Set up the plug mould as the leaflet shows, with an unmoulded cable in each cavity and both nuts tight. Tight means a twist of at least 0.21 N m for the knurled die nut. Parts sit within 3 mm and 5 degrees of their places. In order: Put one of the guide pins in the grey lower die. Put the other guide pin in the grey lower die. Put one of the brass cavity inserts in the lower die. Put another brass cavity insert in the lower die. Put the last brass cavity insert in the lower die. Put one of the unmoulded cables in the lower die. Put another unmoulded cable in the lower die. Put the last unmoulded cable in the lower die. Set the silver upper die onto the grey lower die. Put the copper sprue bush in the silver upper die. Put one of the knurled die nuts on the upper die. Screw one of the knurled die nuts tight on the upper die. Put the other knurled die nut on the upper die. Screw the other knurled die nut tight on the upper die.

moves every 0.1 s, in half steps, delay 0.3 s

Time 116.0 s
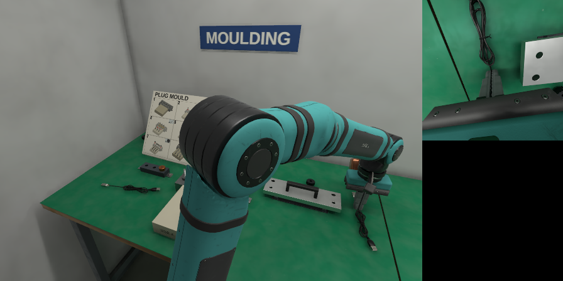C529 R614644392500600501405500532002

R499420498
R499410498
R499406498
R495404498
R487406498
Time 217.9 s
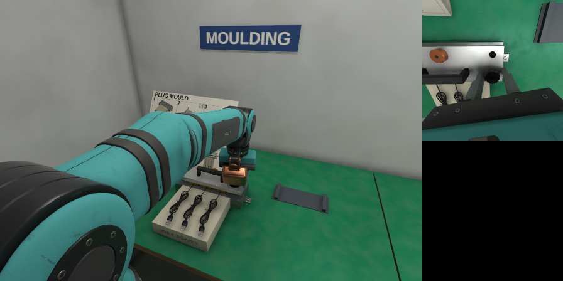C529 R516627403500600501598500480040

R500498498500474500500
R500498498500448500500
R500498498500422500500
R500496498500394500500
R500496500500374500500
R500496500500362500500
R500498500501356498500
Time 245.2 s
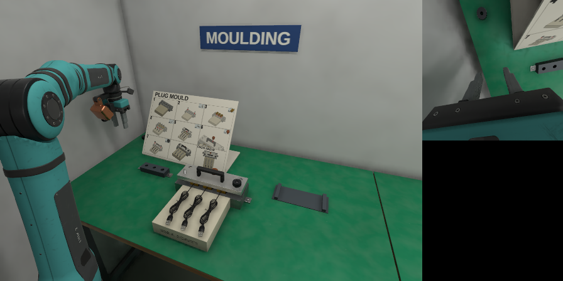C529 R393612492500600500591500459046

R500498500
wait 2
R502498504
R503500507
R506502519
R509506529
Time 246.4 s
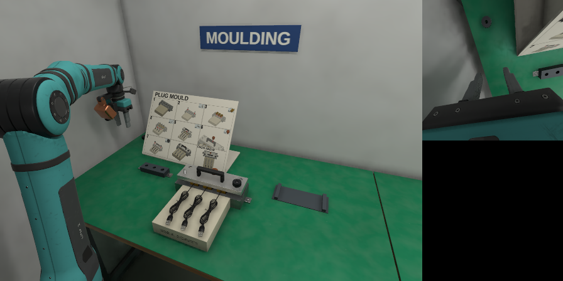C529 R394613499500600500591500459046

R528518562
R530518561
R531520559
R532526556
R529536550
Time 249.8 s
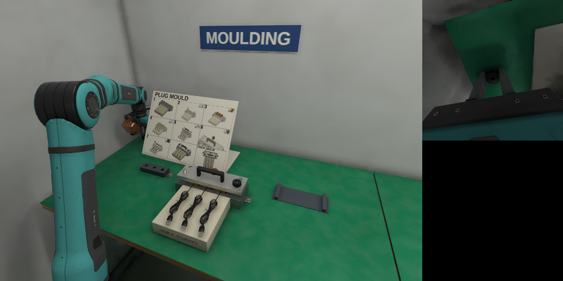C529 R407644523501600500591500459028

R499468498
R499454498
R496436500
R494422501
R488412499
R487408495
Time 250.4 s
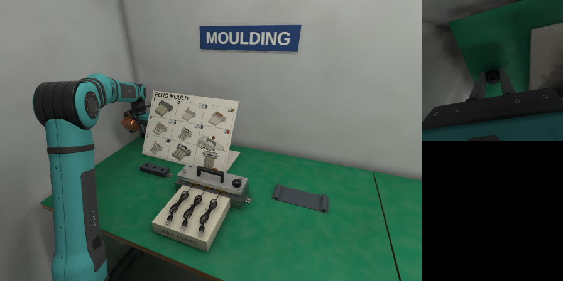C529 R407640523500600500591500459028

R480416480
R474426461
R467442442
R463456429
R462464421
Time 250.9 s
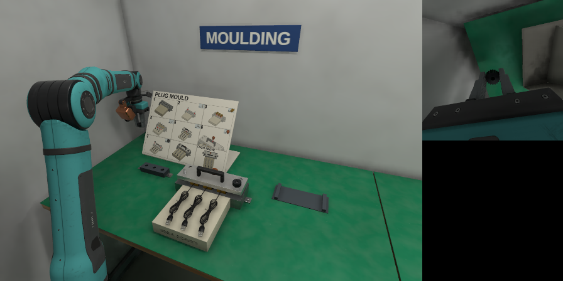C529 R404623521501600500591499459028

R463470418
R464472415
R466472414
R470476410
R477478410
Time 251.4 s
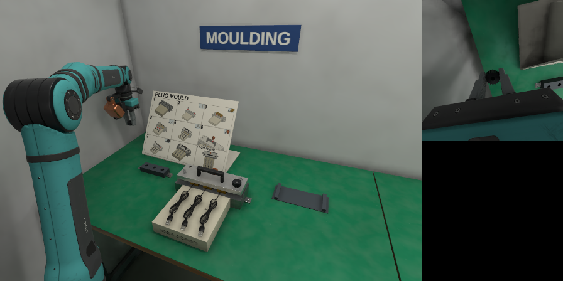C529 R397616508501600500591499459028

R484482406
R490484406
R497486405
R504488406
R510490406500502500500
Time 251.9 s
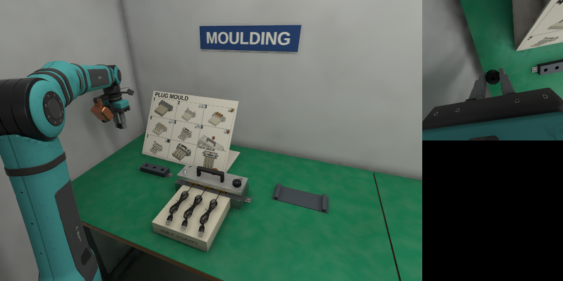C529 R392612489501600500591500459028

R517490407500504500500
R528492411500508500500
R538492414500510500500
R551494421500512500500
R561494428500514500500
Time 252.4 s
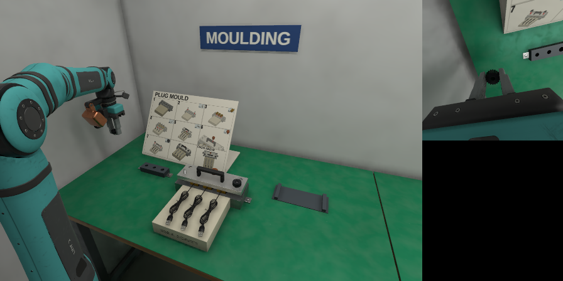C529 R393611473501600501591500458028

R571494437500514500500
R577494445500516500500
R580496451500516500500
R581496453500516500500
R581496452499514498500
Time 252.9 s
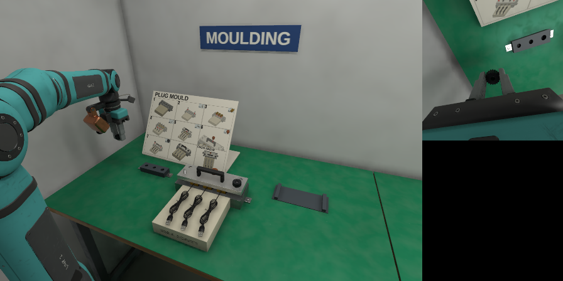C529 R405610458500600501586500450028

R581496452499514498500
R582498454499514498500
R583498454500514500500
R585498453500514500500
R585498453500514500500
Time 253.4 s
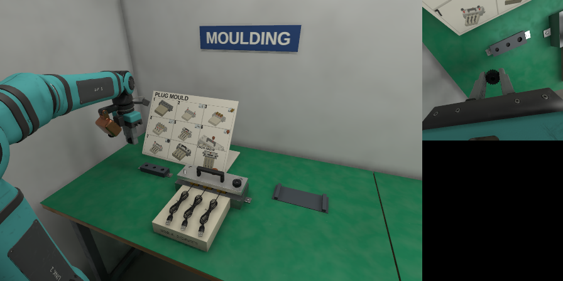C529 R419610451500600500582500442028

R584498455499514498500
R584496455500516497500
R585496454500516497500
R585498454500516497500
R584498455499514499500
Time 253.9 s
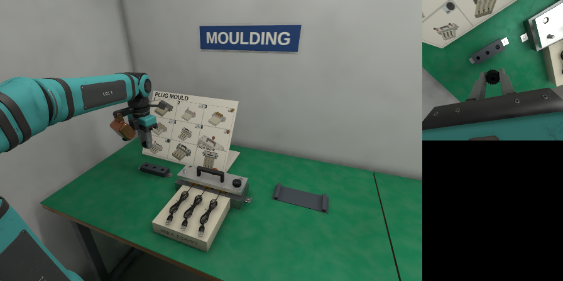C529 R435610442499600500576501435028

R583498453499514499500
R582496455
R581496453
R582500453
R579508456
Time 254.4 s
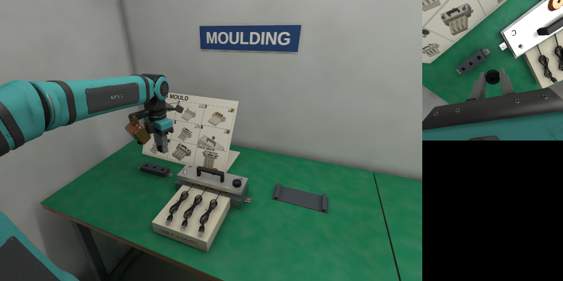C529 R453610433500600500568500427028

R569526463
R554544471
R536554481
R519556488
R510544495
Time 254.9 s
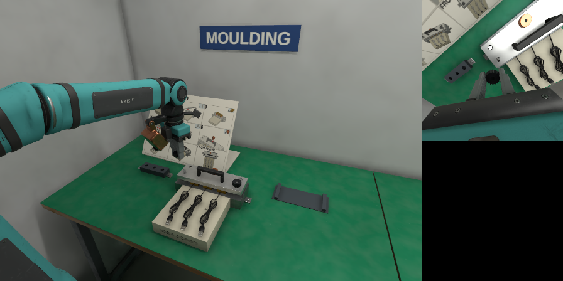C529 R468613425500600500568500426028

R503532497
R501518499
hold
hold
hold
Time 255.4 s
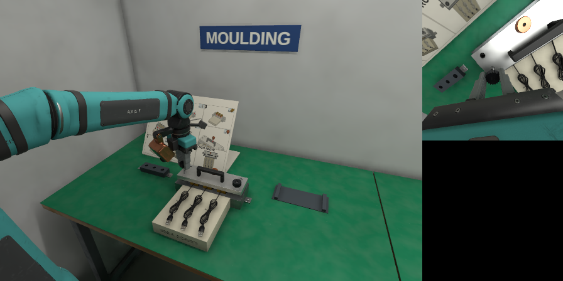C529 R470622424501600500568500426028

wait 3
R500498500
R500500500
R500502500
R500504500
R499504499
R499504499
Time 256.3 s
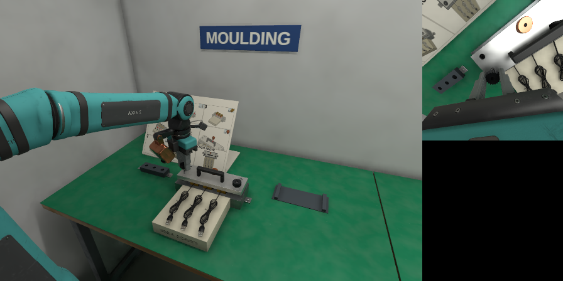C529 R471622424501600500568500426028

R499504499
hold
hold
R500500497
hold
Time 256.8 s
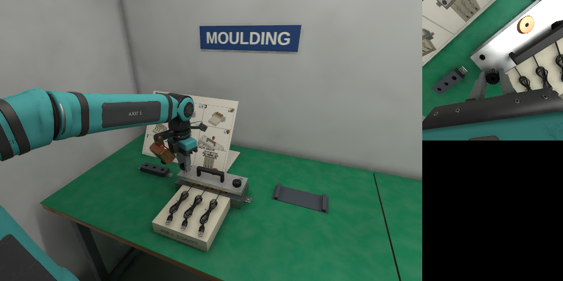C529 R471624424501600500568500426028

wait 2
R499498499
hold
R499500499
R499502499
R500504497
R500506497
R500506497
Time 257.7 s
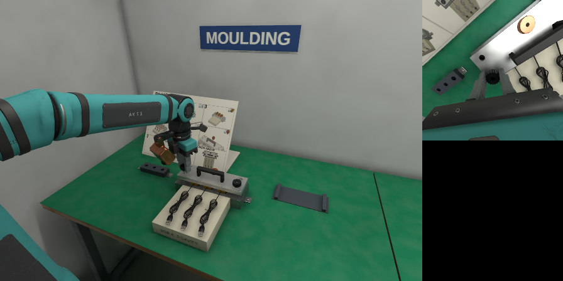C529 R471624424501600500568500426028

R500508500
R500506500
R499506499
hold
hold
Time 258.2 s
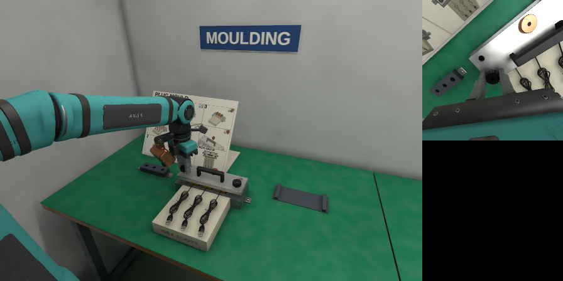C529 R471626424500600500568500426028

hold
R500504497501512501500
R501504499501526501500
R501504499500552500500
R501504498500578500500
R501504498500606500500
R499504497501626498500
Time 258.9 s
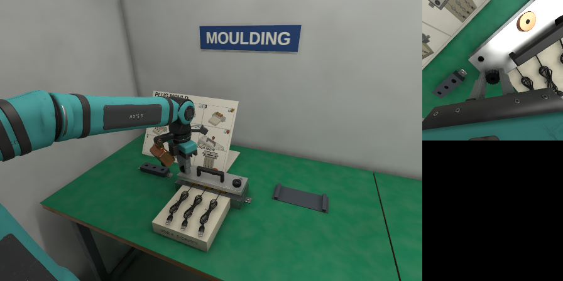C529 R470626424500600500562500422028

R499504497503640499500
R500504498502644500500
R500504498502646500500
R500504498502646500500
R499504498502648499500
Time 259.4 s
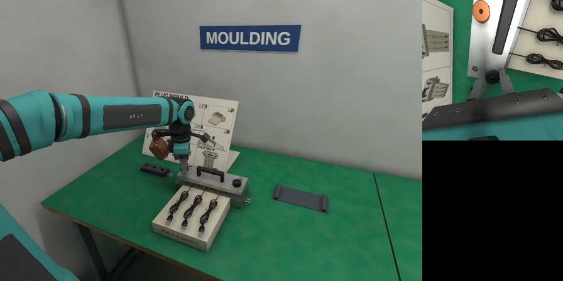C529 R471626424501600500484500401028

R499504498502648499500
R499504499501648499500
R498504499503646500500
R498504499503646499500
R498504500502646500500
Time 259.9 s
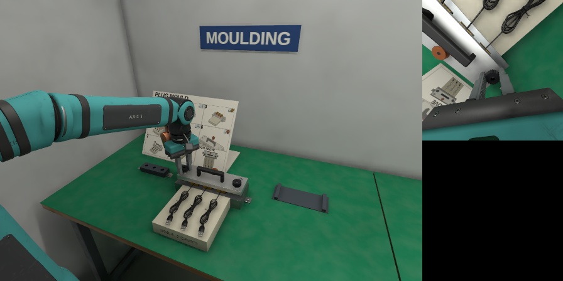C529 R470626424500600500414500449028

R498504500502648500500
R498504500500648500500
R498502501500648500500
R500502500500646500500
R500502500500646500500
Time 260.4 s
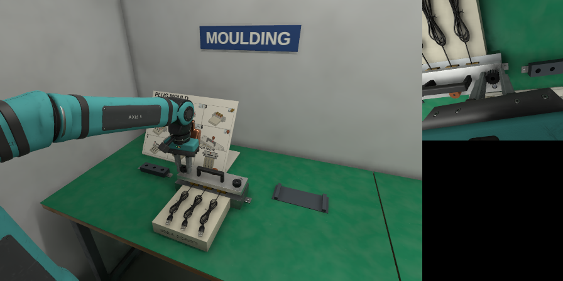C529 R470626424500600500409500542028

R500502500500646500500
R500502500500648500500
R500502500500648500500
R502502500500648500500
R502502500500648500500
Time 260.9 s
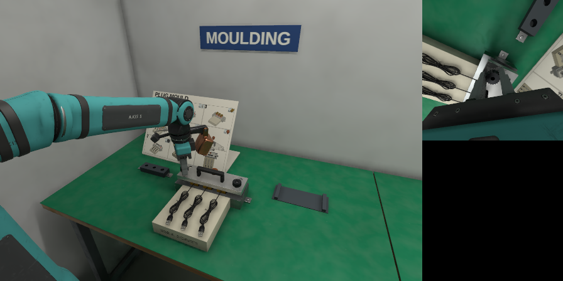C529 R470626424500600500483500599028

R502502499502648499500
R502502499502646499500
R502502499500646500500
R503502500500644500500
R503502499500636500500
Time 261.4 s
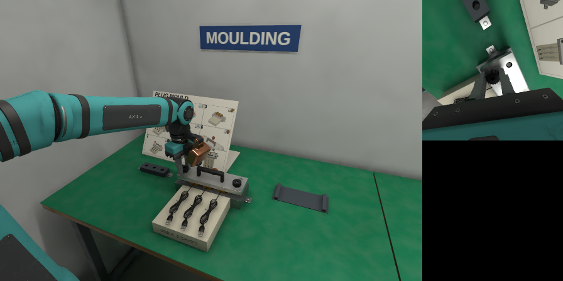C529 R470626424500600500579500562028

R502502499500622500500
R502502498500596500500
R502502498502570500500
R502502498502542500500
hold
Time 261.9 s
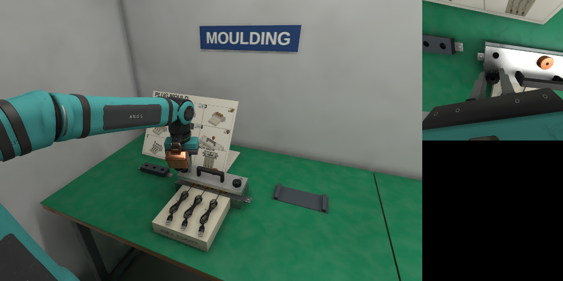C529 R470626424500600500598500481028

hold
hold
hold
hold
R499500498500500500515
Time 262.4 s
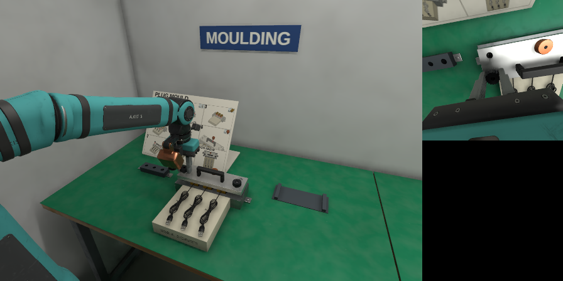C529 R470626424500600501593500464028

R500498496500500500512
hold
R499496496
hold
hold
hold
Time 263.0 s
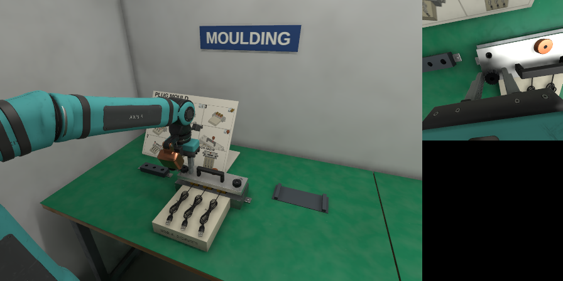C529 R471626424500600501593500463040

hold
R499498498500490500500
R499498498500474500500
R499498498500448500500
R499498498500420500500
R498498499499394498500
R498498498500374498500
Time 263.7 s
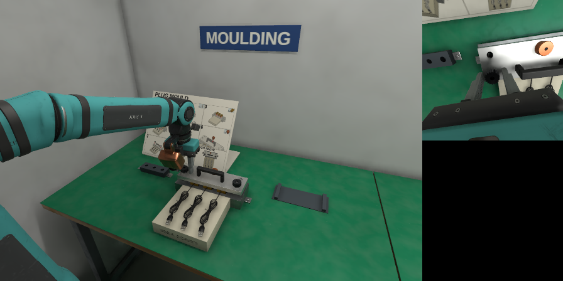C529 R470626424500600500595500470040

R498496500500362498500
R500496498500356500500
R501498498500354500500
R499498497500354500500
R499498499499354499500
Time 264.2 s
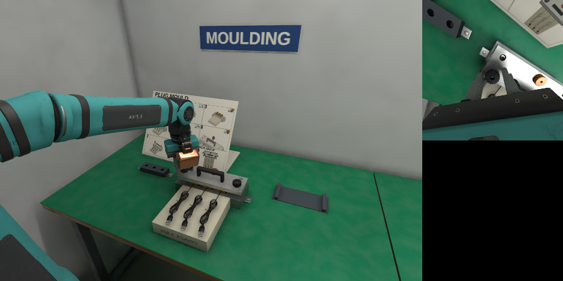C529 R470626424500600500590500543040

R499498498499354498500
R499498498499354498500
R499496498500354500500
R498496498500354500500
R498498498500354500500
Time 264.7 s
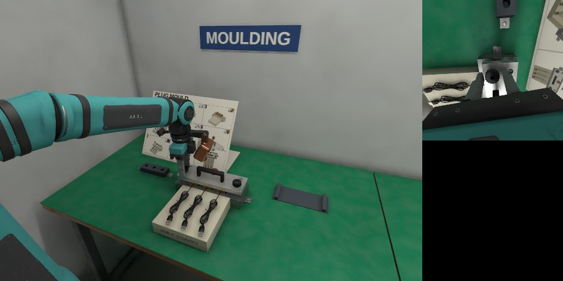C529 R470626424500600500516500599040

R499498497500352500500
R499498497500352500500
R498498499500354500500
R499498498500354500500
R499498498500354500500
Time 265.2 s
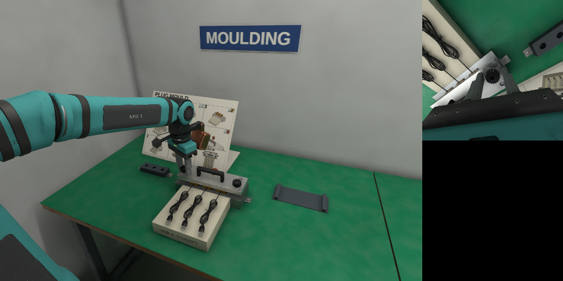C529 R470626424501600500427501568040

R499498498500354500500
R500498498500354500500
R500498498500354500500
R501498498500354500500
R499498497500354500500
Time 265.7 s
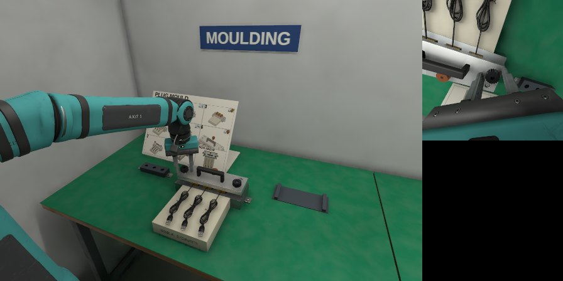C529 R470626424501600500403501477040

R498498499499352502500
R499498498497352500500
R500498500497354499500
R500498500499356498500
R500498498500364500500
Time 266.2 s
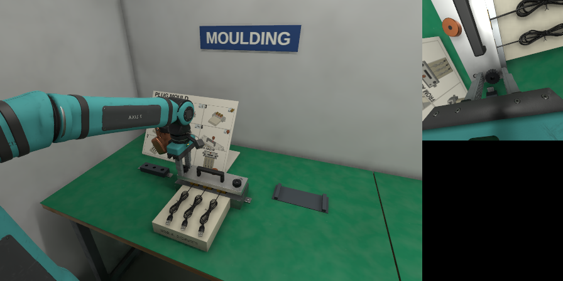C529 R470626424500600501464501407040

R498498498500378500500
R499498497500406500500
R498498499500432500500
R498498499500460500500
hold
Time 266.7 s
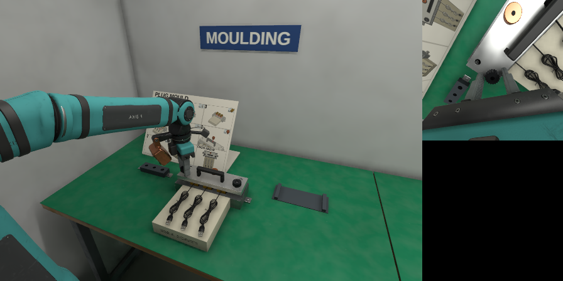C529 R470626424500600501552500414040

hold
hold
hold
hold
R499498499500500500460
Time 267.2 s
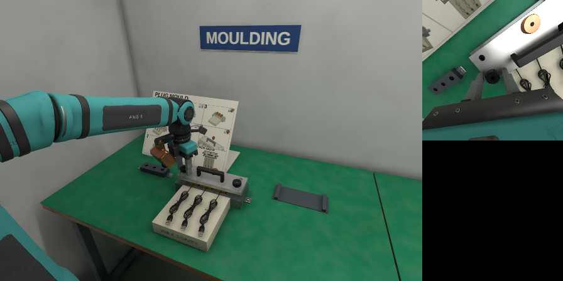C529 R470626424500600501570500429040

hold
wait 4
R499498499500512500500
R499498499500526500500
R499498499500552500500
R499498499500580500500
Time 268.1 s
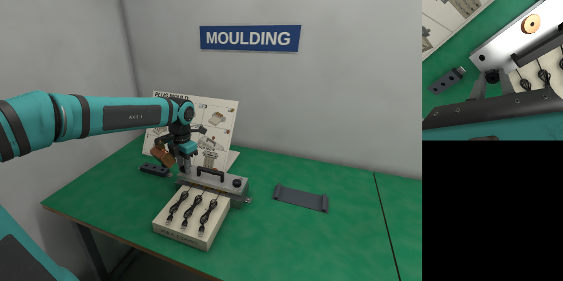C529 R470626424500600501570500429028

R500498500500606500500
R501498498500626500500
R501498498500638500500
R500498498500644500500
R500498498500646500500
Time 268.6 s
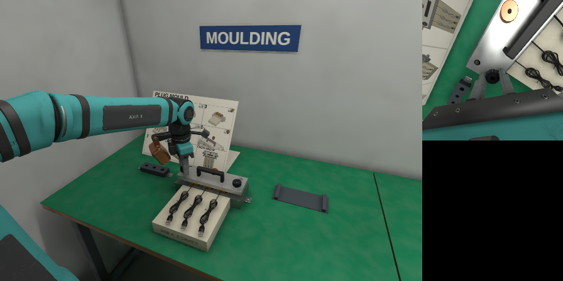C529 R470626424500600500532500405028

R500498498502646500500
R499498498502646499500
R500498500502646499500
R500498500501646502500
R500498500502646501500
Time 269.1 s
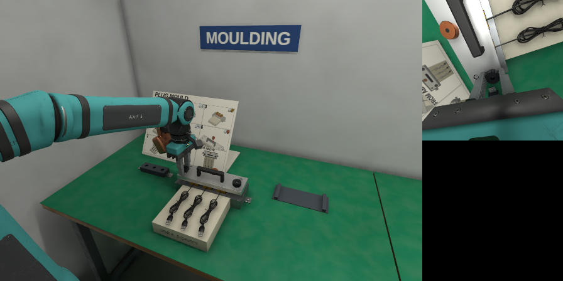C529 R470626424501600500442500419028

R500498500503648499500
R500498500502648499500
R500498500502648500500
R500498500502646500500
R500498500502646499500
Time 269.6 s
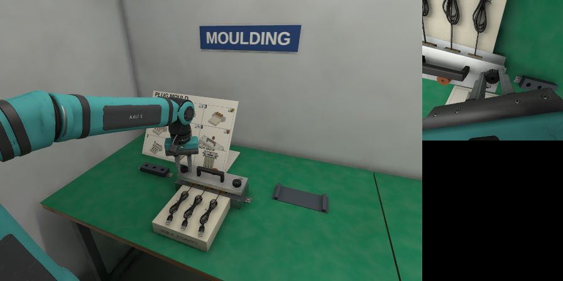C529 R470626424500600500401500513028

R500498500502646499500
R502498499502646499500
R501498498501646498500
R501498498500646500500
R502498499500648500500
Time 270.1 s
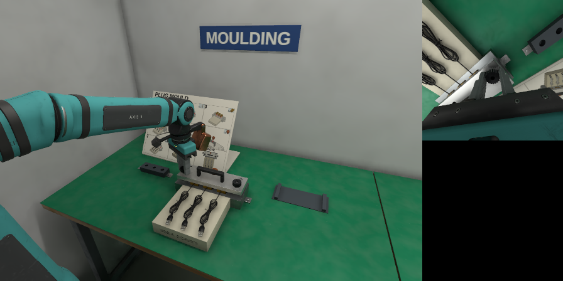C529 R470627424500600500455500589028

R502498500500648500500
R502498500500648500500
R502498499502646499500
R502498499502646499500
R502498499502646499500
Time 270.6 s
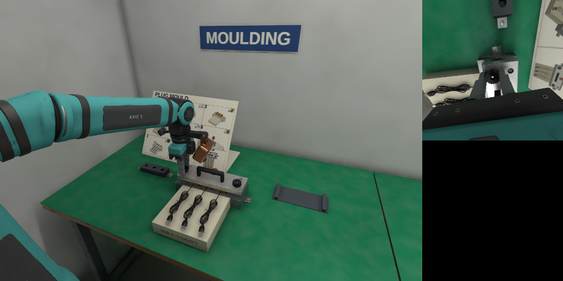C529 R470627424500600500549500587028

R501498498500644500500
R501498498500636500500
R501498498500622500500
R500498498502596500500
R500498498502568500500
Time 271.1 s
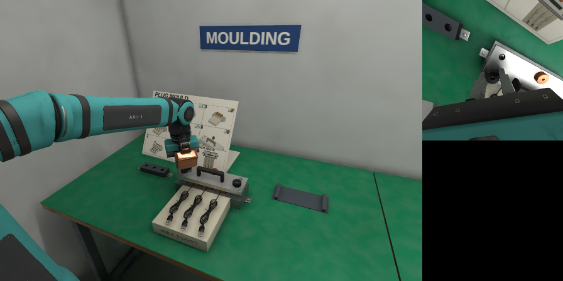C529 R470627424500600500598500518028

R500498498502540500500
hold
hold
hold
hold
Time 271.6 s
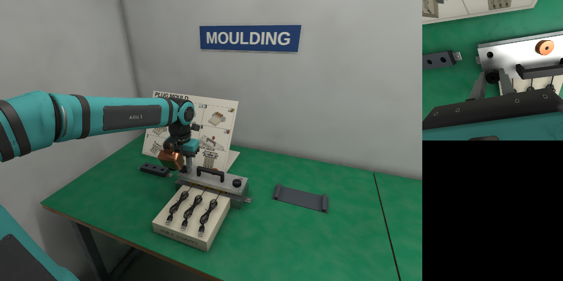C529 R470627424500600501593500464028

hold
R501498497500500500515
R501498497500500500512
hold
hold
hold
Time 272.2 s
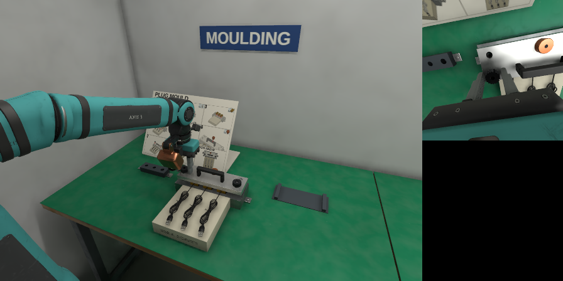C529 R470627424500600501593500463043

hold
R497498499500490500500
R499498498500474500500
R499498498499448498500
R499498498499420498500
R498498499499394498500
R498498500500374500500
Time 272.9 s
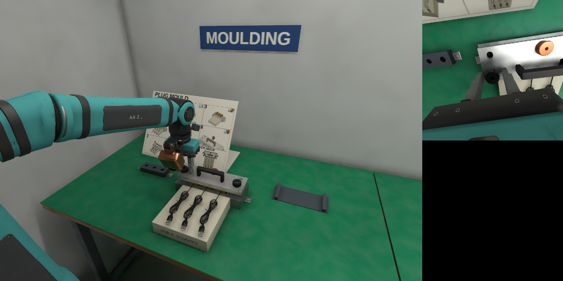C529 R470627424500600500595500470040

R498498500500362500500
R500498498500356500500
R499498497500354500500
R499498497500354500500
R499498499500354500500
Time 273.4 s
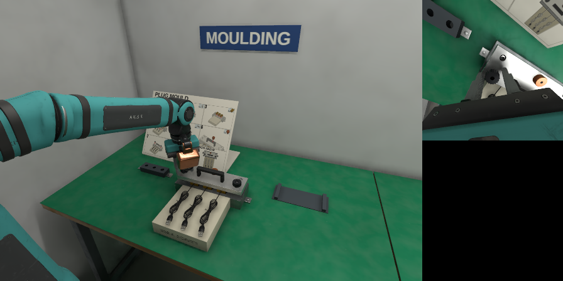C529 R470627424500600500586500551040

R499498498500354500500
R499498498501354497500
R499498498501354498500
R498496498500354498500
R498496500500354500500
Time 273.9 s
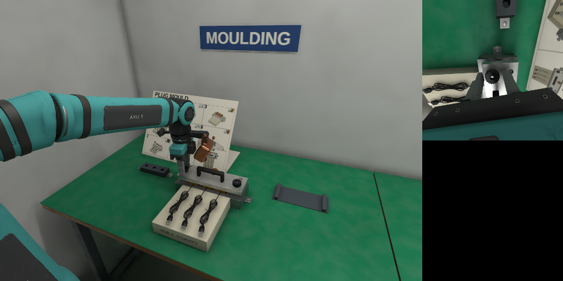C529 R470627424500600500516500599040

R498498499500352500500
R501498498500352500500
R500498497500354500500
R500498497500354500500
R499498498500354500500
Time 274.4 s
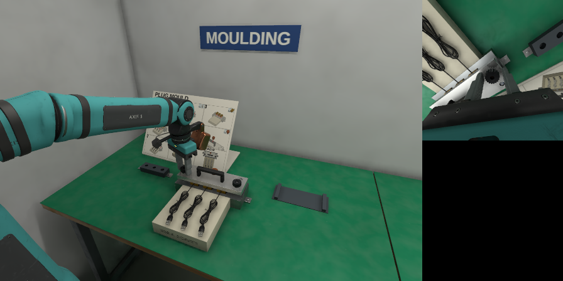C529 R470627424501600500420500560040

R499498498500354500500
R498498498500354500500
R498498498500354500500
R499498497500354500500
R499498497498352499500
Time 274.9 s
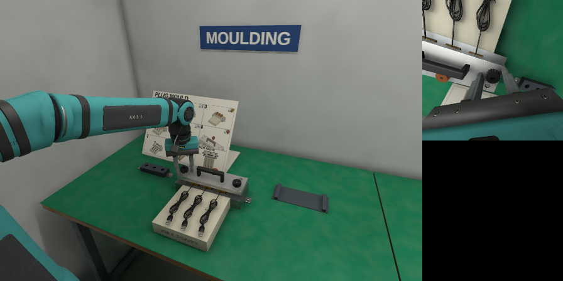C529 R470627424501600500405501468040

R498498499498352499500
R499498498499354498500
R499498498500354500500
R501498498498356501500
R500498498498364500500
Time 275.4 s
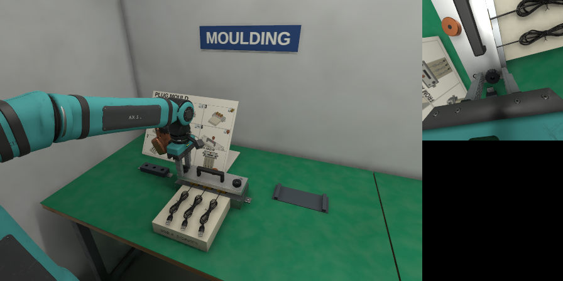C529 R470627424501600500474501403040

R500498500498378500500
R498498499500406500500
R498498499500432500500
R499498497500460500500
hold
